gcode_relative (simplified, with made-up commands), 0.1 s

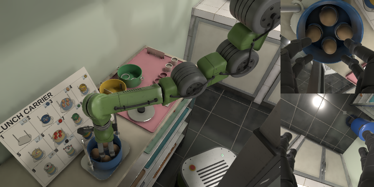R 408 -397 201, 0 0 -100, 42 91 0, 126, tips 18 -74 147, 18 74 147, -18 74 147, -18 -74 147. L 128 666 104, 4 -3 -100, 97 -24 5, 60, tips 18 38 147, 18 -37 147, -18 -37 147, -18 37 147. Base. Camera -333 711 859, 64 -26 -72, -37 -93 0

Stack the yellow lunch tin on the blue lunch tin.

T2 G91 G1 X4.4 Y6.9 Z0.2 A0.4 B0.6 C0.3 S84.5
